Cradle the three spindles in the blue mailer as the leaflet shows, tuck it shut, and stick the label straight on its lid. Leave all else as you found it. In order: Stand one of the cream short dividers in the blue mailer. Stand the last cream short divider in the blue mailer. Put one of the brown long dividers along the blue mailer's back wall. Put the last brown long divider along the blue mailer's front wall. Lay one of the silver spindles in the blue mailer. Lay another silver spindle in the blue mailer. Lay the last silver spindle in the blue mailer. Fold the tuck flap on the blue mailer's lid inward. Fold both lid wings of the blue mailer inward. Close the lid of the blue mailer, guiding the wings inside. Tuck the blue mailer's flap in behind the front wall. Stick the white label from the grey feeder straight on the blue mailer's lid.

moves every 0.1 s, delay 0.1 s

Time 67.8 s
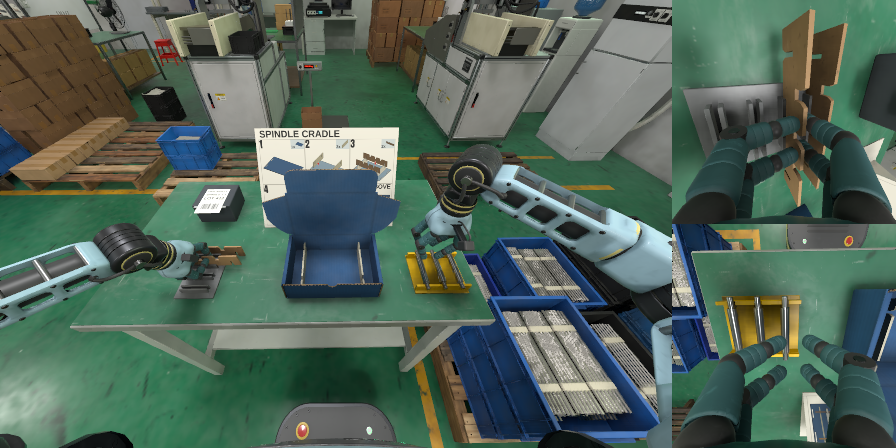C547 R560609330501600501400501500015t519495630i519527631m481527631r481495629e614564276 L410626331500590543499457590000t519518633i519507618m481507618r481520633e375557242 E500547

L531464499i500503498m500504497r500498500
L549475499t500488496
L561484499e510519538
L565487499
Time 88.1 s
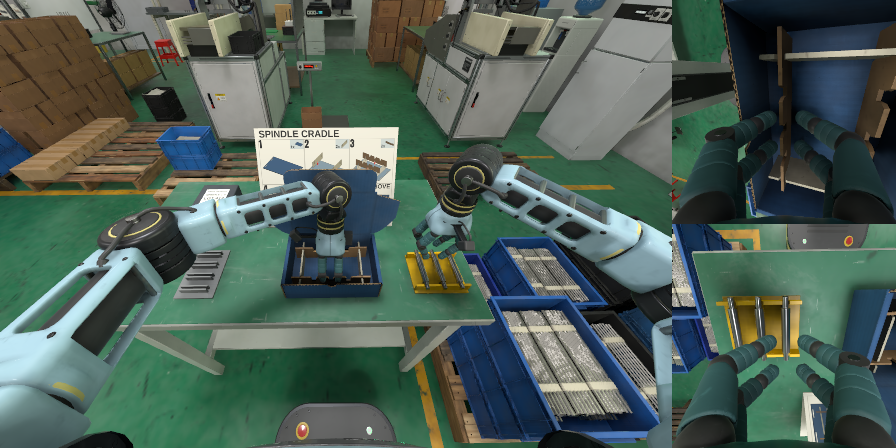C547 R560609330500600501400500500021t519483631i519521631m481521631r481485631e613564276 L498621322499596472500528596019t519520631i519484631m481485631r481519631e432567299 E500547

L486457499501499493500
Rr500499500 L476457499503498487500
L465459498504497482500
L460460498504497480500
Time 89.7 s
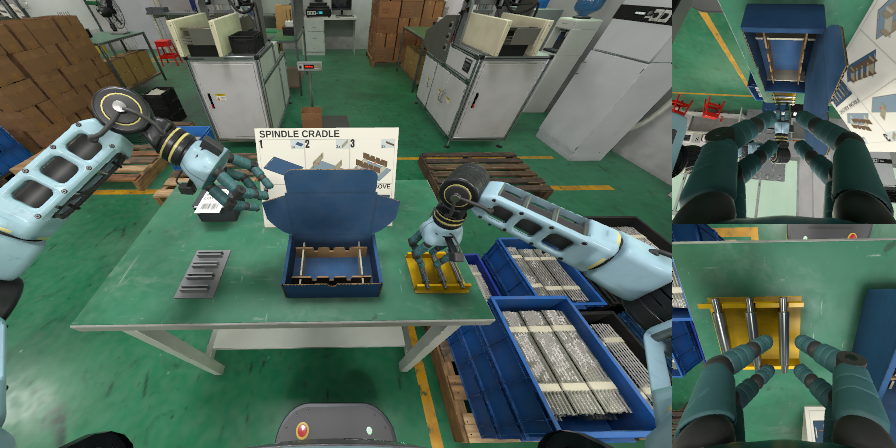C547 R560620331501600500400501500021t519481631i519519631m481519631r481481631e613567276 L463570336578563496501505600019t519520631i519484631m481485631r481519631e389562274 E500547

R500526499 L508487538504497485500
R500519499 L509492530503497489500
R500511499 L507496517501498493500
L504498507
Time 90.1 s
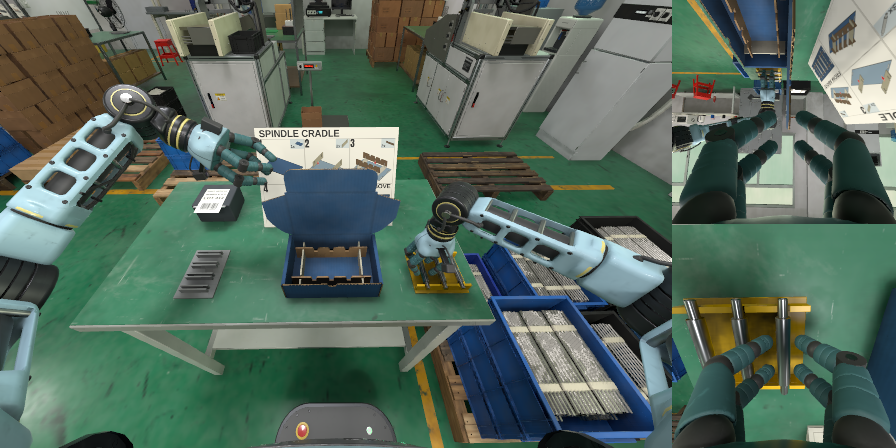C547 R560629331501600501400501500021t519481631i519519631m481519631r481481631e612569275 L465565349587549500499501600019t519520631i519484631m481485631r481519631e394564280 E500547

R500501499
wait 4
L501499499
hold
hold
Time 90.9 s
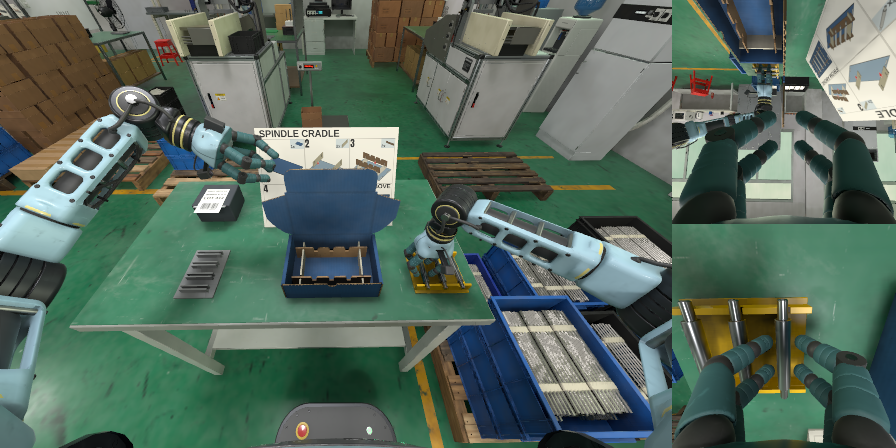C547 R560630331500600501400500500021t519481631i519519631m481519631r481481631e612570275 L465564350588547501498501600019t519520631i519484631m481485631r481519631e395565281 E500547

hold
Rt500505500i500495500m500494500r500505500
hold
Rt500505500i500495500m500494500
Rt500501500i500495500m500494500r500505500
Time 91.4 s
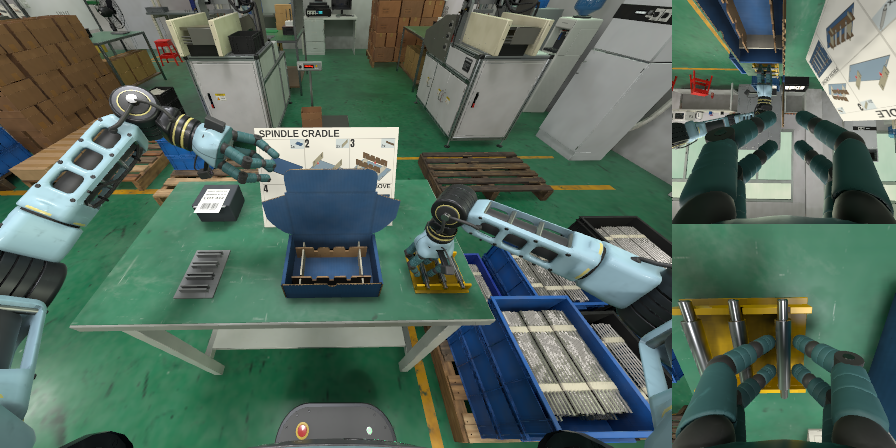C547 R560630331501600501400501500015t519484631i519516631m481515631r481484631e612570275 L466564350588547501498501600019t519520631i519484631m481485631r481519631e395564281 E500547

Rt500502499i500499499m500498499r500501499
Rt500506498i500492497m500491496r500508497
R501498499t500511495i500485493m500484492r500515493
R500488499t500514494i500481491m500479490r500520491
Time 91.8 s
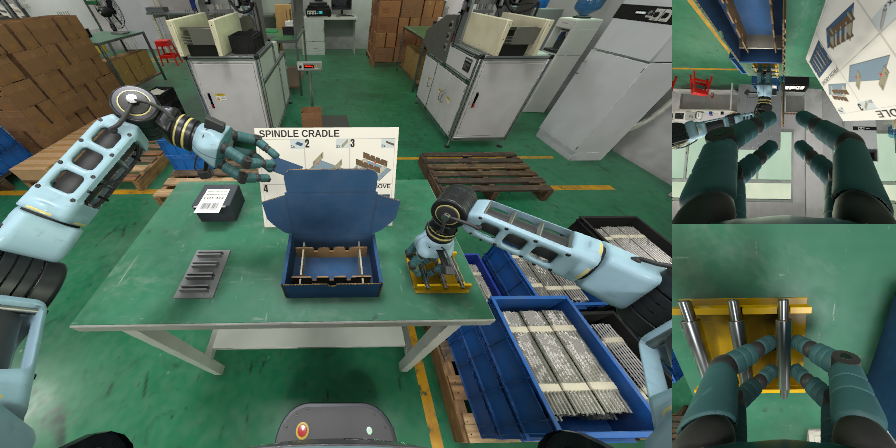C547 R560630331500600501400500500011t519486631i519514631m481513631r481486631e612570275 L466564350588547501498501600019t519520631i519484631m481485631r481519631e395564281 E500547

R498476499
R487466499500500501500t500512495
R474463499r500518492 L500500498
R459466499500500502500
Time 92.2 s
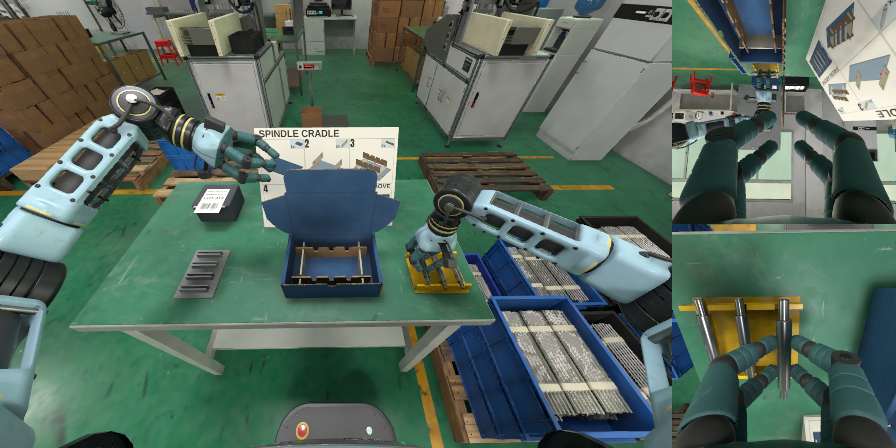C547 R557622331500600501400500500010t519487630i519513631m481513631r481487630e612568276 L466564350588547501498501600019t519520631i519484631m481485631r481519631e395564281 E500547

R449473499500500503500
R443481499500500504500
R441487499500500505500
R440493498500499505500
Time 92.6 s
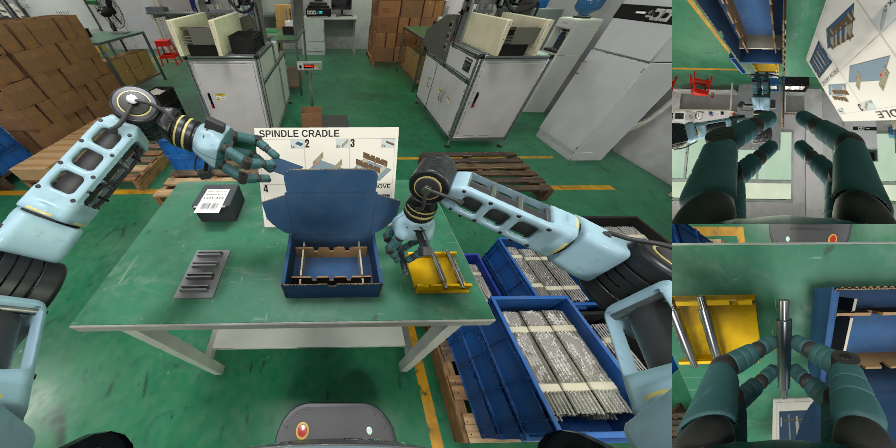C547 R537612331496600501400496500010t519487630i519513631m481513631r481487631e601568286 L466565350588547501498501600019t519520631i519484631m481485631r481519631e395565281 E500547

R439496499500499506500
R439499499500499506500
R439499498500500506500
R440500498500500506500
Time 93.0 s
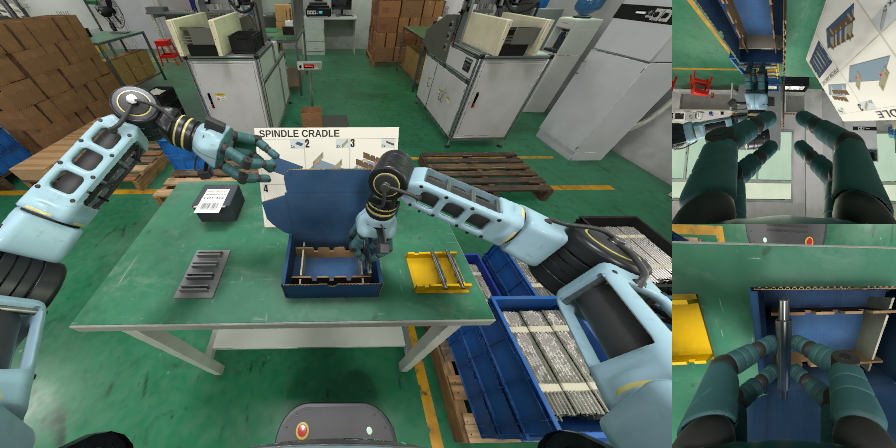C547 R518612331491600500400491499010t519487630i519513631m481513631r481487631e591569292 L466565350588547501498501600019t519520631i519484631m481485631r481519631e395565281 E500547

R441500498501500506500
R444504499501500506500
R450509500501500506500
R461512501501500505500
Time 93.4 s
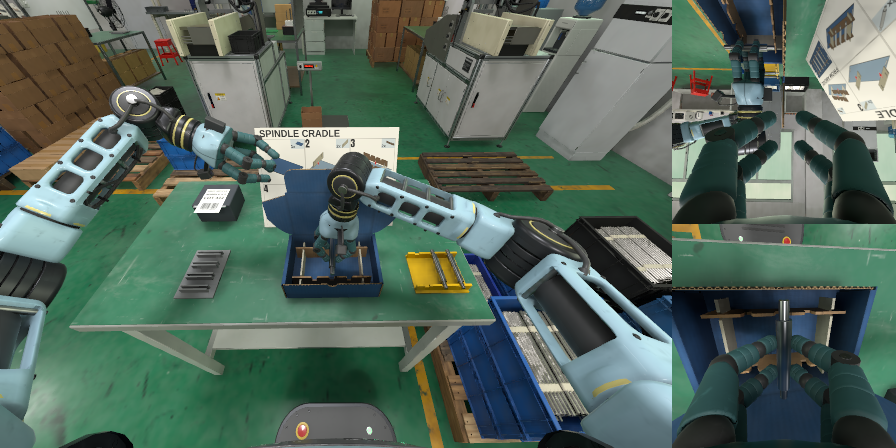C547 R497613331485599500401485499010t519487630i519513631m481513631r481487631e576570298 L466565350588547501498501600019t519520631i519484631m481485631r481519631e395565281 E500547

R474513502501500505500
R487509501
hold
R500501500
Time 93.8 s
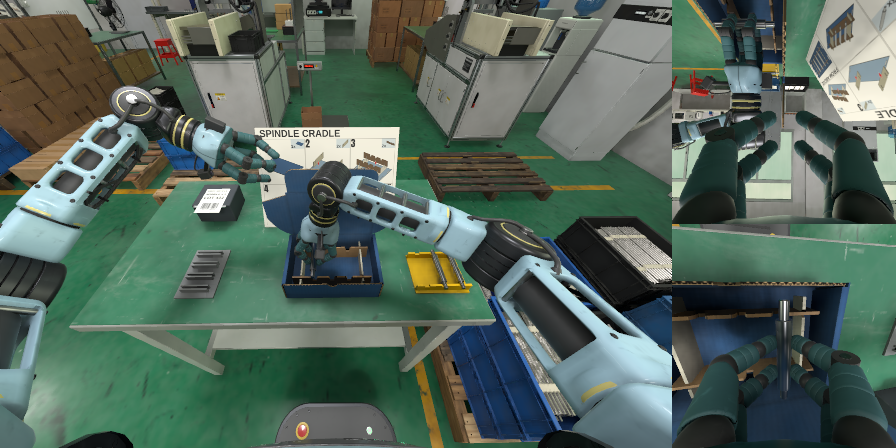C547 R488617331480598500402480499010t519487630i519513631m481513631r481487631e568572298 L466565350588547501498501600019t519520631i519484631m481485631r481519631e396565281 E500547

hold
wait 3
R502499499
hold
R502499499
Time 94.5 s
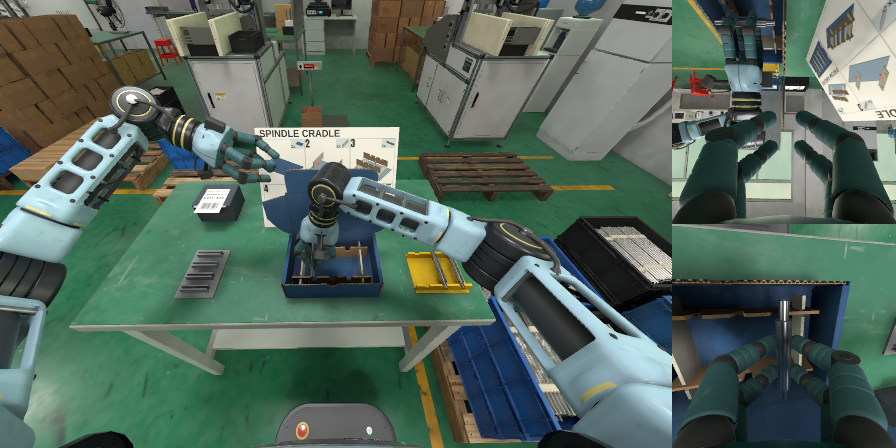C547 R488617331480598501402480499010t519487630i519513631m481513631r481487631e568573298 L466565350588547501498501600019t519520631i519484631m481485631r481519631e395565281 E500547

hold
hold
R502508500
R503517502499500500500
R503522502
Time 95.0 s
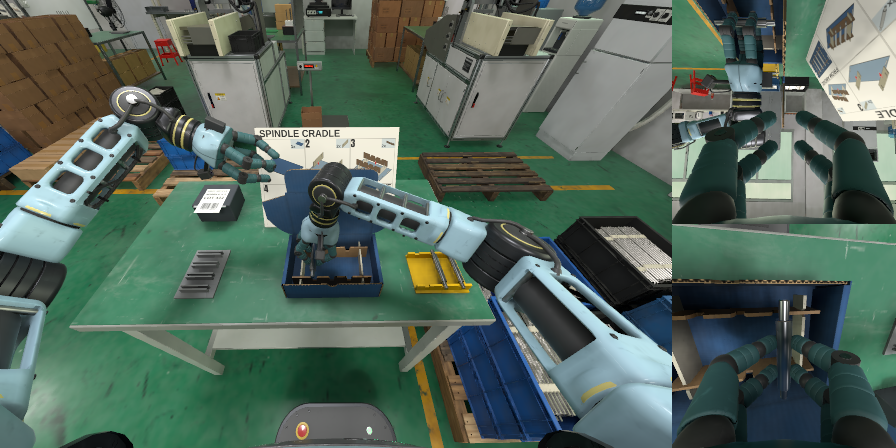C547 R488617332480598501402480499010t519487630i519513631m481513631r481487631e568573298 L466565350588547501498501600019t519520631i519484631m481485631r481519631e395565281 E500547

R502520500
R501516499
R501513498
R501509499
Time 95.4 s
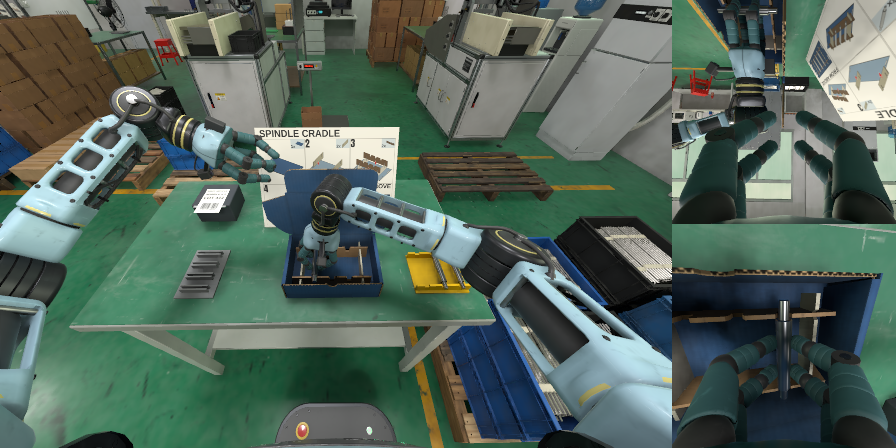C547 R488625332480598499402480499010t519487630i519513631m481513631r481487631e568576297 L466565350588547501498501600019t519520631i519484631m481485631r481519631e395565281 E500547

hold
R501500499
hold
hold
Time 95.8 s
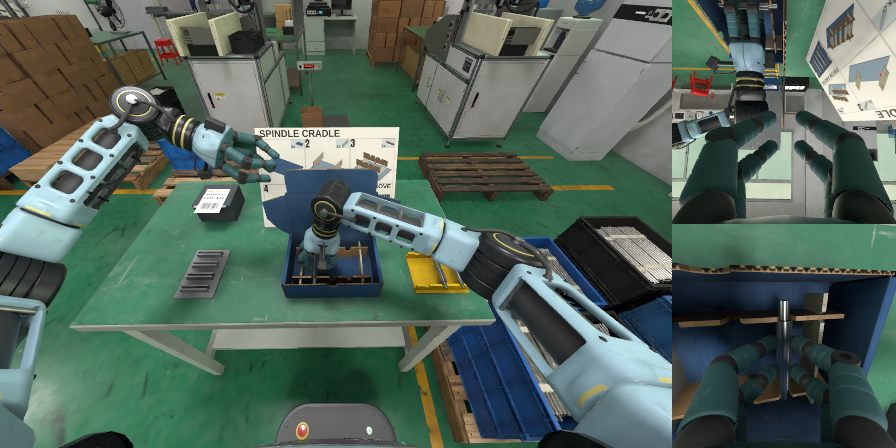C547 R488627332480598500402480499010t519487630i519513631m481513631r481487630e568577297 L466565350588547501498501600019t519520631i519484631m481485631r481519631e395565281 E500547

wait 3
Rt500511496i500482492m500481491
Rt500505498i500491497m500491496r500509497
Rt500499500i500501500m500501500r500499500
Rt500498500i500502500m500502500r500498500
Rt500496500i500504500m500504500r500496500
hold
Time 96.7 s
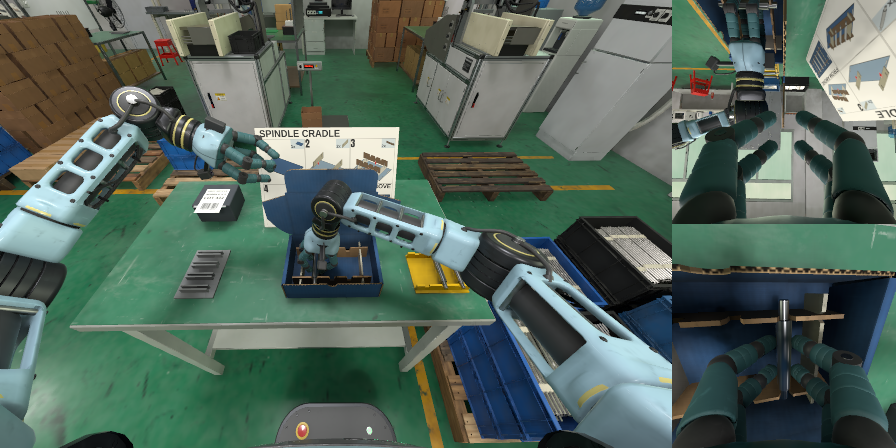C547 R488627332480598500402480499014t519485631i519515631m481515631r481484631e568577297 L466565350588547501498501600019t519520631i519484631m481485631r481519631e395565281 E500547

Rt500498500m500503500
Rt500499500m500502500
Rt500499500i500501500r500499500
R501492499i500501500
R501480499
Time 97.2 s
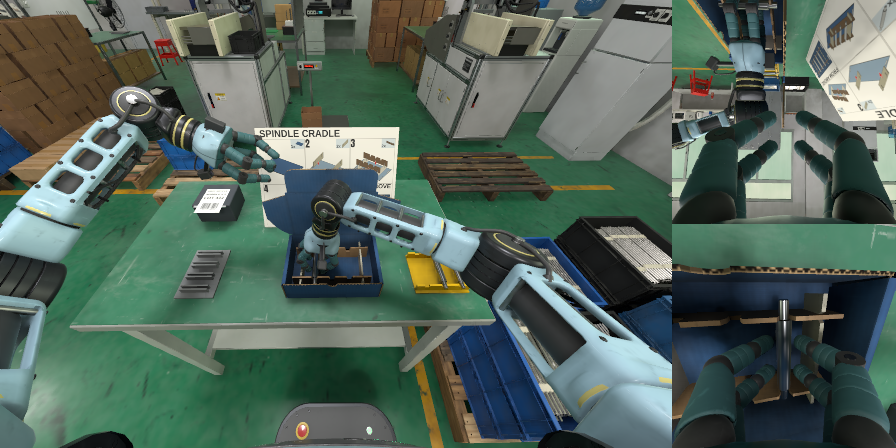C547 R488627332480598500402480499020t519482631i519518631m481518631r481482631e568577297 L466565350588547501498501600019t519520631i519484631m481485631r481519631e395565281 E500547

R504466499
R508457498500500499500
R522461498500500498500
R540474497500500497500
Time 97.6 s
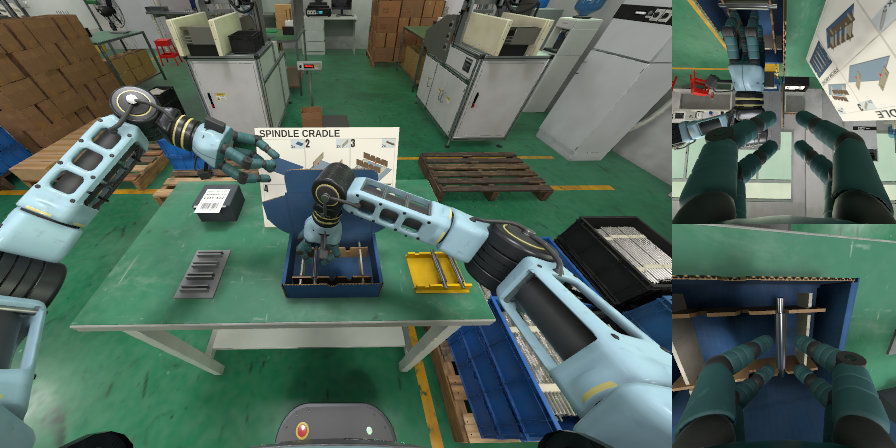C547 R490616332480598500402480499021t519481631i519519631m481519631r481481631e569573298 L466565350588547501498501600019t519520631i519484631m481485631r481519631e395565281 E500547

R555487496500500496500
R562496495500500495500
R564499495499500494500
R564500495499500494500
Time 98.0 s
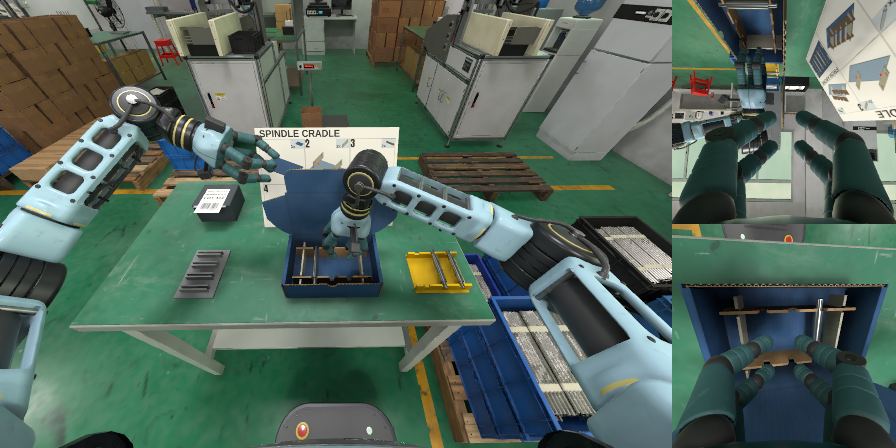C547 R508611331484599501401484499021t519481631i519519631m481519631r481481631e581570296 L466565350588547501498501600019t519520631i519484631m481485631r481519631e395565281 E500547

R565500495499500494500
R565500495500500494500
R565502497500500494500
R564505498500500495500
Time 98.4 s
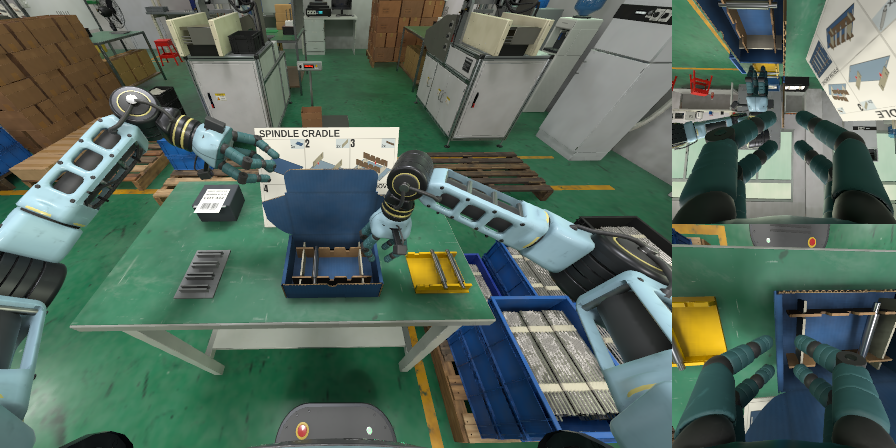C547 R531611330491600501400491499021t519481631i519519631m481519631r481481631e597569289 L466565350588547501498501600019t519520631i519484631m481485631r481519631e395565281 E500547

R564509499499500495500
R564512499499500495500
R562512500500500495500
R559513501500500496500
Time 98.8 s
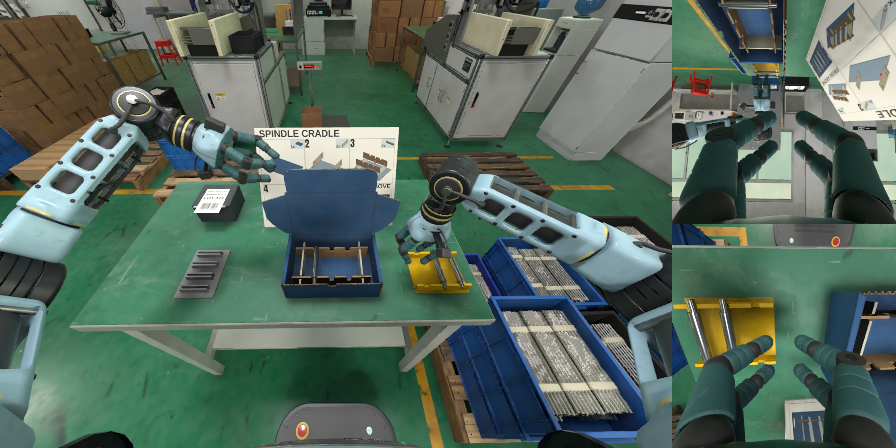C547 R553614330496600501400496499021t519481631i519519631m481519631r481481631e610567279 L466565350588547501498501600019t519520631i519484631m481485631r481519631e395565281 E500547

R550511501500500496500
R539509501
R525506500
R513502500
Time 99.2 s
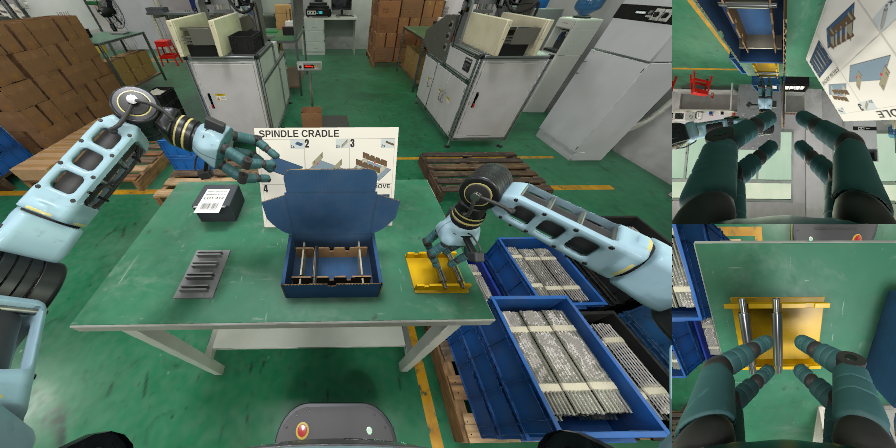C547 R570618331499600501400499499021t519481631i519519631m481519631r481481631e617566270 L466565350588547501498501600019t519520631i519484631m481485631r481519631e395565281 E500547

hold
hold
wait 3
R499500499
R498500499
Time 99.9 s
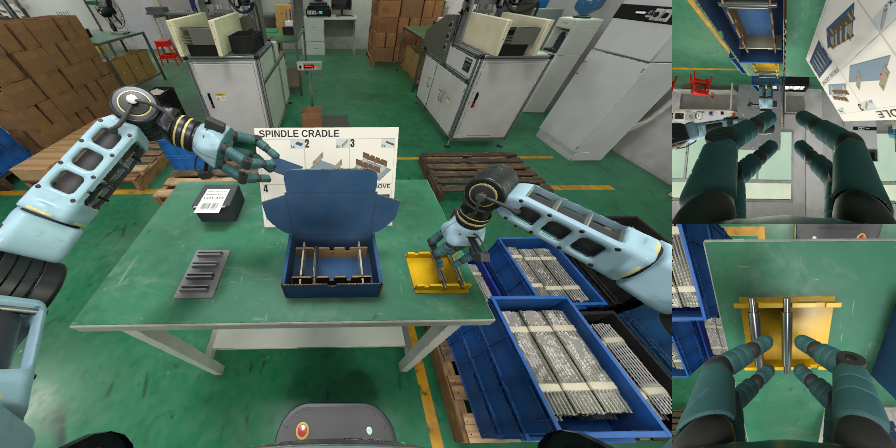C547 R572618331500600501400500499021t519481631i519519631m481519631r481481631e618565269 L466565350588547501498501600019t519520631i519484631m481485631r481519631e395565281 E500547

hold
hold
hold
R499508499
R498516499501500499500
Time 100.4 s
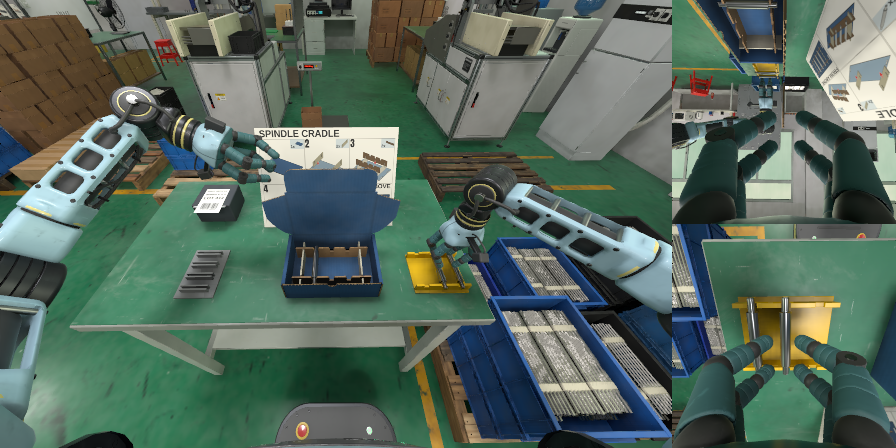C547 R571619331500600501400500499021t519481631i519519631m481519631r481481631e618566269 L466565350588547501498501600019t519520631i519484631m481485631r481519631e395565281 E500547

R498522499e498503502
R499522499
R499519499
R499516498
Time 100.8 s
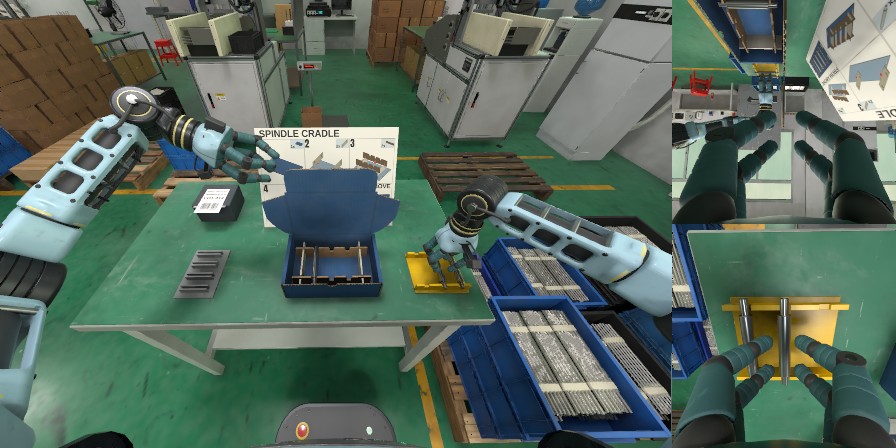C547 R571625331501600501400501499021t519481631i519519631m481519631r481481631e617567269 L466565350588547501498501600019t519520631i519484631m481485631r481519631e395565281 E500547

R499510499
R500504499
hold
hold
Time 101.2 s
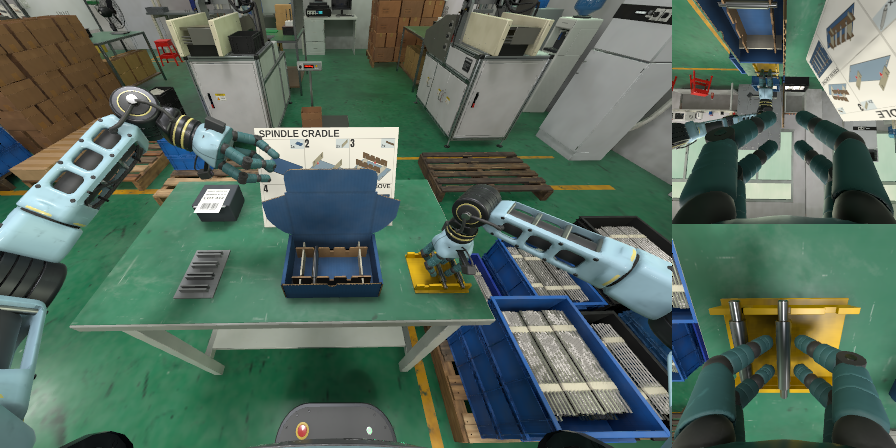C547 R571629331501600501400501499021t519481631i519519631m481519631r481481631e617568269 L466564350588547501498501600019t519520631i519484631m481485631r481519631e395565281 E500547

Rt500504500i500495500m500494500r500504500
hold
Rt500504500i500495500m500494500r500504500
Rt500504500i500495500m500494500r500504500
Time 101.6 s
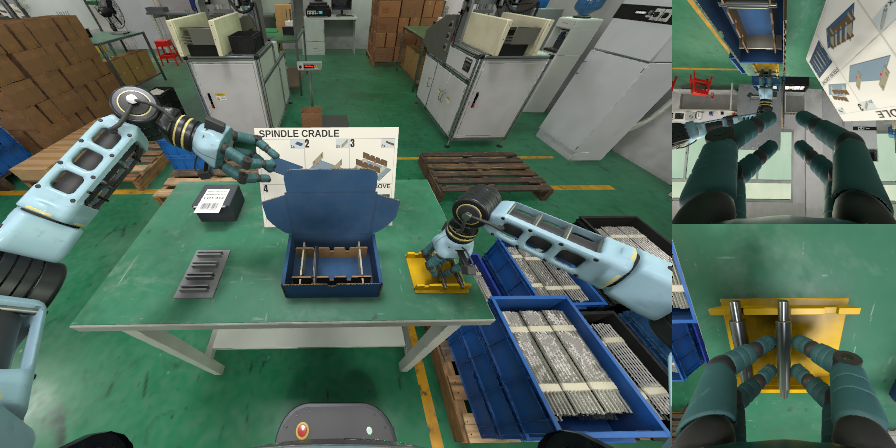C547 R571629331501600501400501499014t519485631i519515631m481514632r481484631e617568269 L466565350588547501498501600019t519520631i519484631m481485631r481519631e395565281 E500547

Rt500501500i500499500m500498499r500501500
Rt500505498i500492497m500491496r500508497
R500498499t500509496i500485493m500484492r500515493
R500489499t500512495i500480491m500479490r500519491
R497477499i500481491
R486468499500500499500
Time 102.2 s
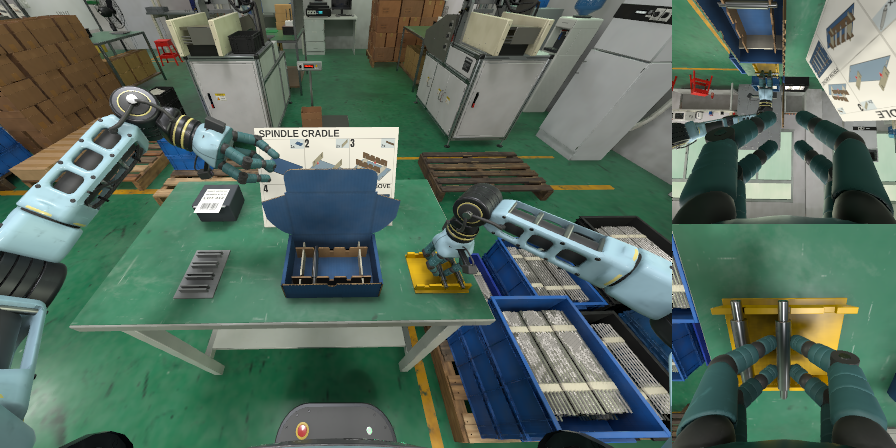C547 R571628331501600501400501499010t519486630i519513631m481513631r481486630e617568269 L466565350588547501498501600019t519520631i519484631m481485631r481519631e395565281 E500547

R472467499t500511495m500481491
R457472499500500498500
R448478499500500498500
R443483499500500497500
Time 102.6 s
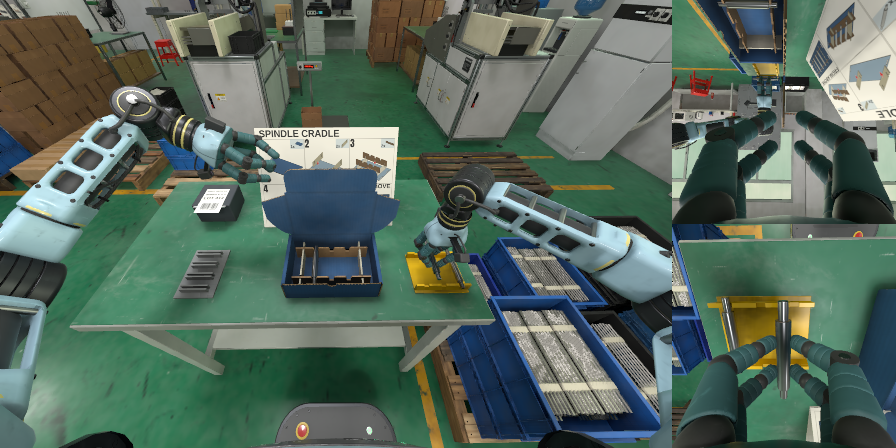C547 R558616331503600501400503499010t519486630i519513631m481512631r481486630e612566277 L466565350588547501498501600019t519520631i519484631m481485631r481519631e395565281 E500547

R441486499500500497500
R440488499500500496500
R439491499500500495500
R439494499500500493500e445496533
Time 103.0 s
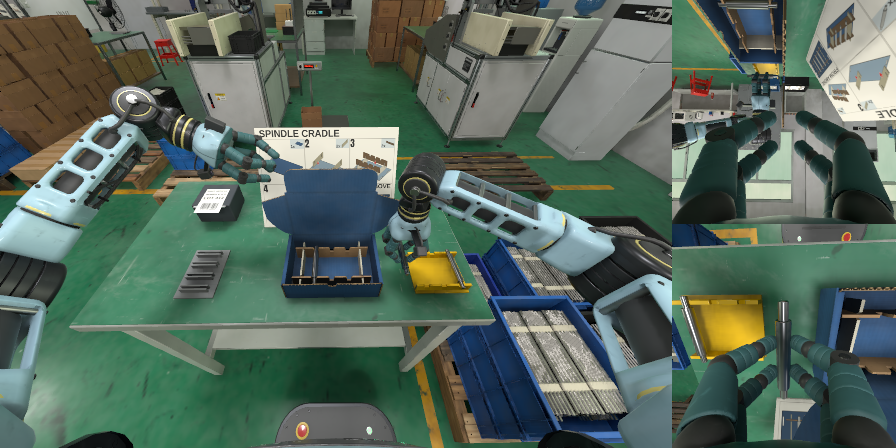C547 R540612331507600501400507499010t519486630i519513631m481512631r481486630e601567286 L466564350588547501498501600019t519520631i519484631m481485631r481519631e395565281 E500547

R439498499500500492500e442489530
R443503499501500492500e442487525
R449508500501500493500
R461512501501500495500
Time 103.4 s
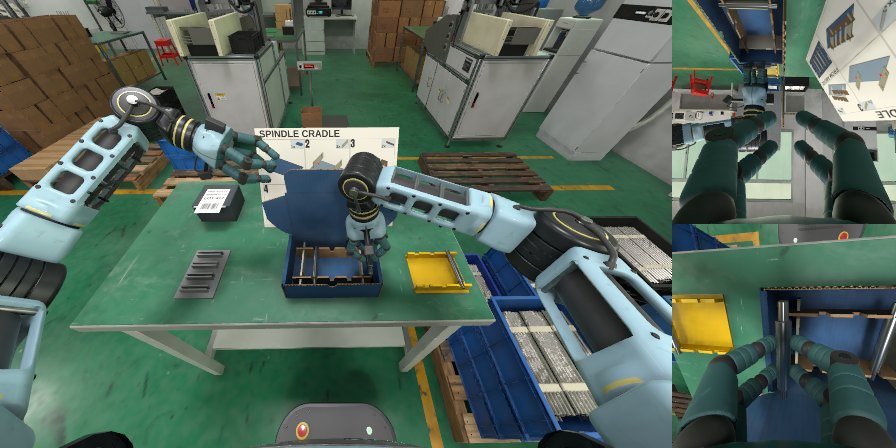C547 R519613331517598501402517500010t519487630i519513631m481512631r481486630e582565297 L466565350588547501498501600019t519520631i519484631m481485631r481519631e395565281 E500547

R473513502501501497500
R486509501
R495504500
hold
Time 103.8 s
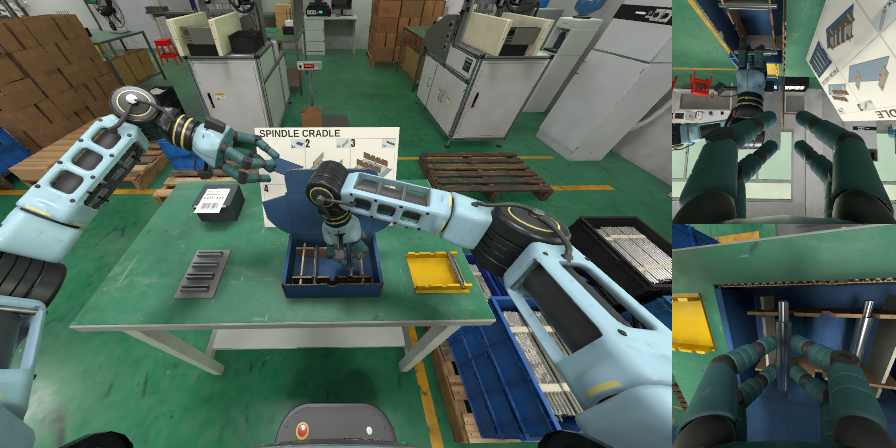C547 R510617332522598501402522501010t519487630i519513631m481512631r481486630e569565300 L466565350588547501498501600019t519520631i519484631m481485631r481519631e396564281 E500547

hold
hold
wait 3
R502499499
hold
